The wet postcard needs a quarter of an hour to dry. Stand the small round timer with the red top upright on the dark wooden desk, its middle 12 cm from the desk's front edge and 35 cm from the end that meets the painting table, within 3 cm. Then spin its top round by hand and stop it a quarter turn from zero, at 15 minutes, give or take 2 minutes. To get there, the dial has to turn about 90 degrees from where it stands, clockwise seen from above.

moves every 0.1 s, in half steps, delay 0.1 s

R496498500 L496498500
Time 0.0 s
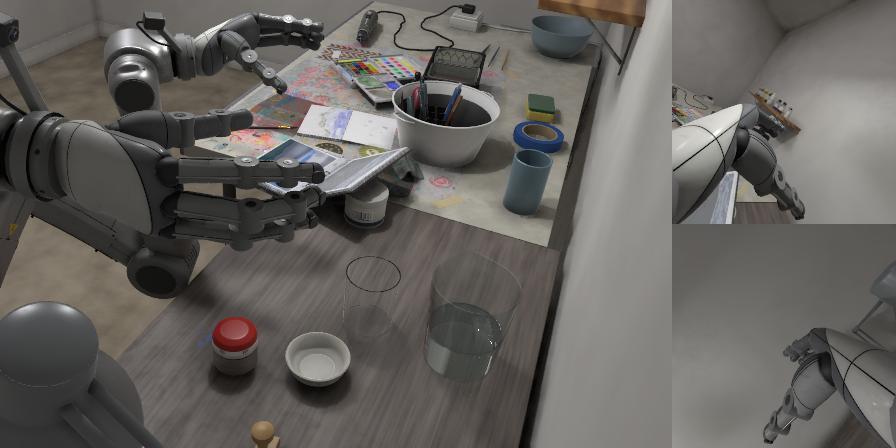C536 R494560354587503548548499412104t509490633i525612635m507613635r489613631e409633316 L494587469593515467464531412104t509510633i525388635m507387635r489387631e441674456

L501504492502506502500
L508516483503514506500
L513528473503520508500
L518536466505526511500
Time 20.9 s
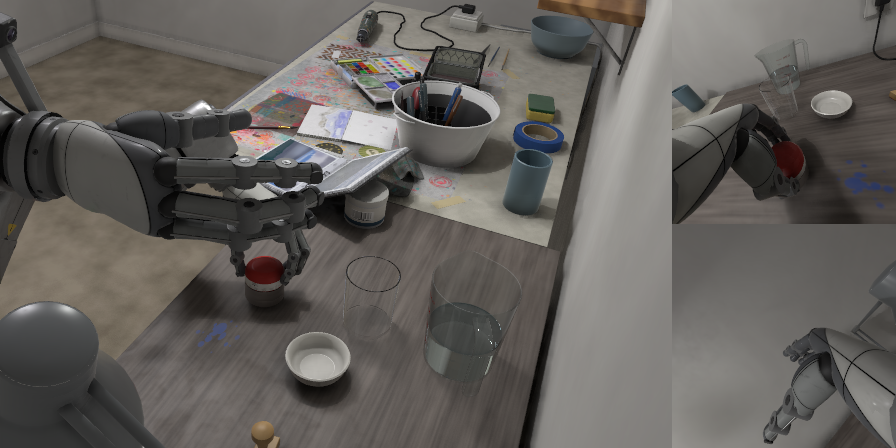C536 R493560354588503548548499412104t509490633i525612635m507613635r489613631e409633316 L486661436498596472400500508054t513486634i526418635m506414635r488421632e424669510

L496506498500534500500t502465492
L496506498500536500500t502465492
L496506500500536500500t502465492
L496506500500536500500t502465492
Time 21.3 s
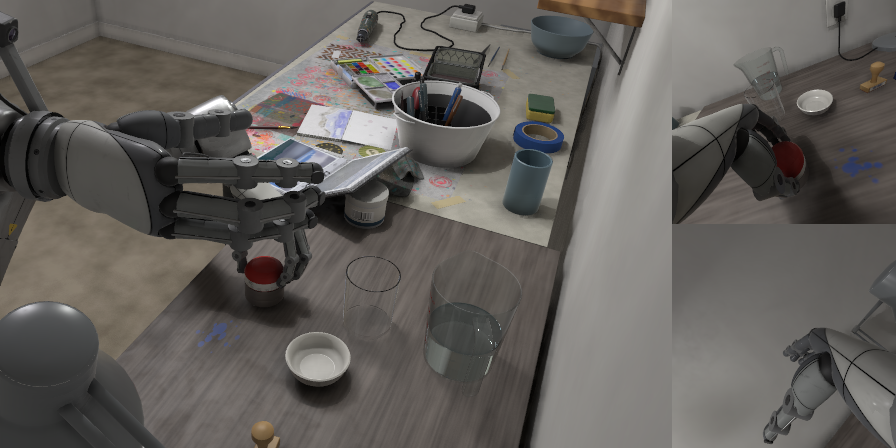C536 R493560354587503548548499412104t509490633i525612635m507613635r489613631e409633316 L485661436492596474405500532054t513486634i526418635m506415635r488422632e423666514

L496506500500536500500t502465492
L496506500500536500500t502465492
L494506499500536502500t502465492
L494506497500536502500t502465492m500514497r501505499
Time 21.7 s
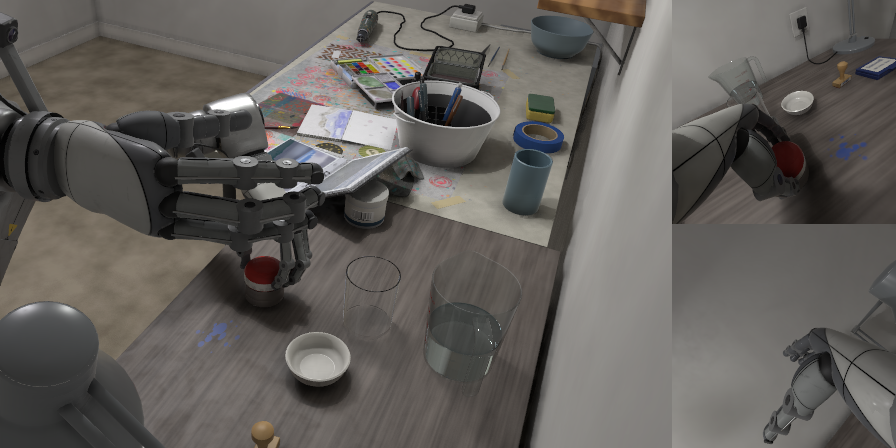C536 R493560354588503548548499412104t509490633i525612635m507613635r489613631e409633316 L485661436485596477417500556054t513486634i526418635m506415635r488422632e423663516

L494506499500536500500t502465492
L496506500500536500500t502465492
L496506500500536500500t502465492
L496506500500536500500t502465492
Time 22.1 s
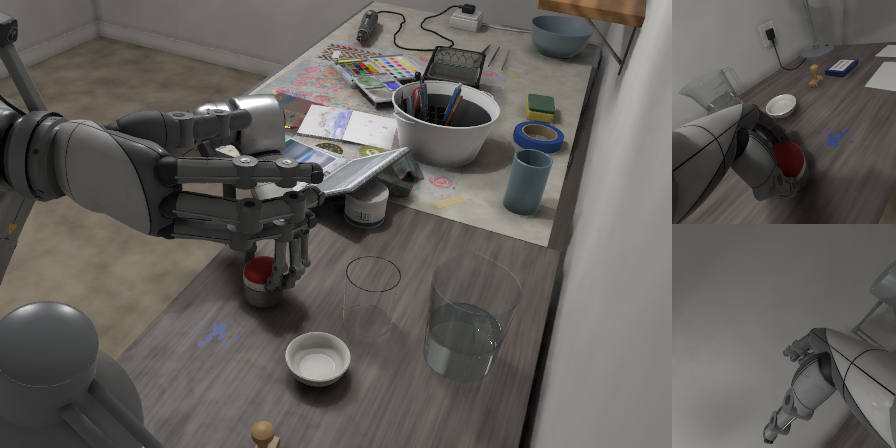C536 R493560354588503548548499412104t509490633i525612635m507613635r489613631e409633316 L485661436480596482434500576054t513487634i526418635m506415635r489422632e425660516

L496506500500534502500t502465492
L496506500500526502500t502465492
L494506499500518500500t502465492
Lt502465492
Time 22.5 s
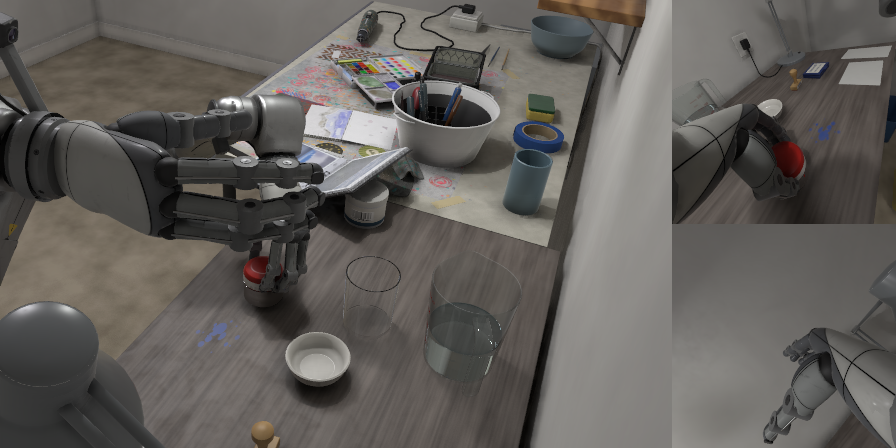C536 R493560354588503548548499412104t509490633i525612635m507613635r489613631e409633316 L484661436476596486452500588054t513487634i526418635m506415635r489422632e428658514

Lt502465492
Lt502465492
Lt502465492
L496504500t500482498i498511498m500507499r500502499
L496502500t500499500i500500501m500501500r500501500
L496500500t500501500i500499500m500499500r500499500
hold
L496498502i500500499m500499500r500499500
L496496500t500501500i500499500m500499500r500499500
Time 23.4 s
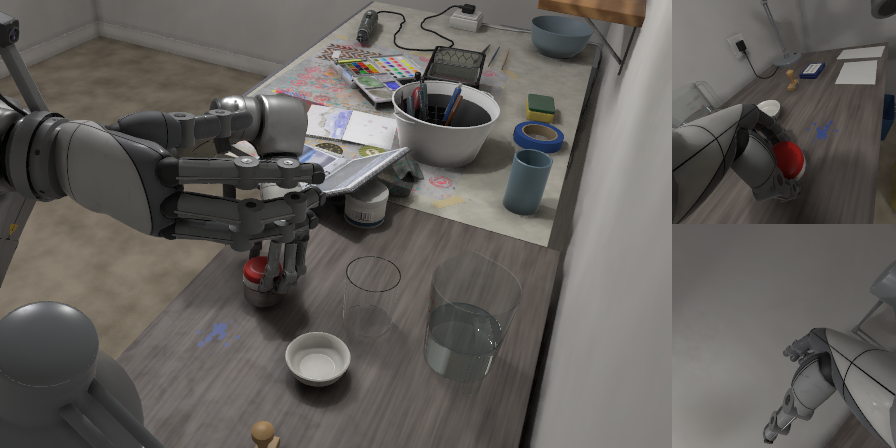C536 R494560354588503548548499412104t509490633i525612635m507613635r489613631e409633316 L484661436476596487454500589058t512489634i526416636m506413635r489420632e429657514

Lt499504500i500495500m500495500r500494500
L498494498t499506500i499490500m500492500r500487500
L498484500500498502500t499506500i499489500m500490500r500484500
L500468502500496504500t499507500i499489500m500490500r500485500
